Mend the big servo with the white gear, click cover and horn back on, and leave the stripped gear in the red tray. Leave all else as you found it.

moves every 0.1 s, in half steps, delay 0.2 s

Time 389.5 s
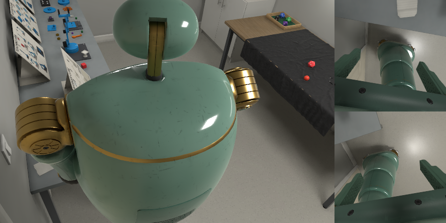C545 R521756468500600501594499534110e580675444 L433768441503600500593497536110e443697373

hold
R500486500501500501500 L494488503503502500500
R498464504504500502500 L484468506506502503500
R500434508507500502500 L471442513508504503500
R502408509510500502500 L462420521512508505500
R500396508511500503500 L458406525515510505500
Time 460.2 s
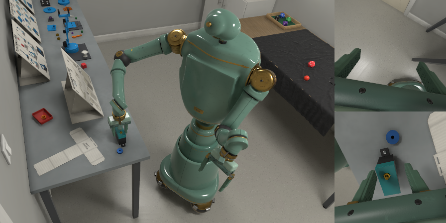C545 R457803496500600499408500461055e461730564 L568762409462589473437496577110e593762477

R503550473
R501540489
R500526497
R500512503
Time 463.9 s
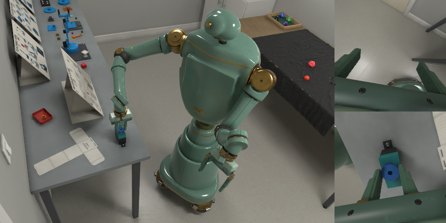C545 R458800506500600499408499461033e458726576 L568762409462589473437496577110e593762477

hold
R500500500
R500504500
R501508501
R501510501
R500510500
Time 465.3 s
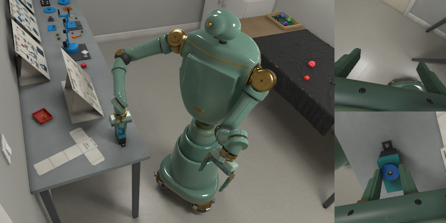C545 R458803506500600499408499461033e459728576 L569762409462589473437496577110e593762477

hold
hold
hold
R500500500500500500515
R500500500500500500514
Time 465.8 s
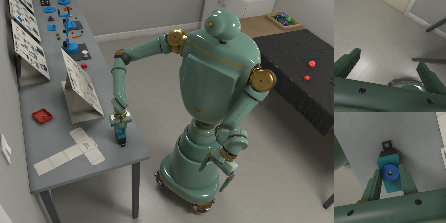C545 R458803506500600499408499461033e459728576 L568762409462589473437496577110e593762477

hold
R500484500
R500462500500500500533
R510438502
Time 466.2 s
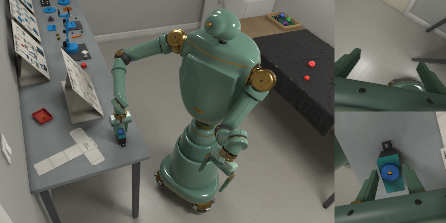C545 R458802506500600499408499461047e459728576 L568762409462589473437496577110e593762477

R524420505
R537424515
R548438521500500500500
R544462519
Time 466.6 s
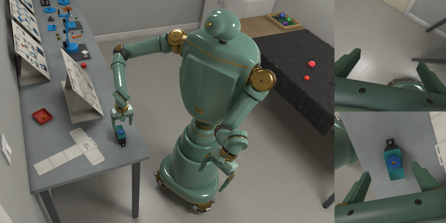C545 R462788508499600498408499461080e457721579 L568762409462589473437496577110e593762477

R535480515
R521492508
hold
hold
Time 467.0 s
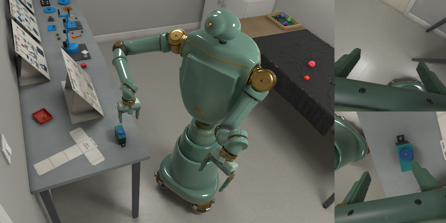C545 R469782511499600498408499461080e456719581 L568762409462589473437496577110e593762477

hold
hold
hold
hold
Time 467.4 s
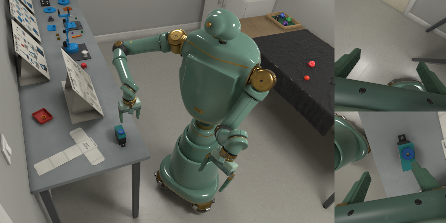C545 R469782511500600499408499461080e456719580 L568762409462589473437496577110e593762477

hold
hold
hold
hold
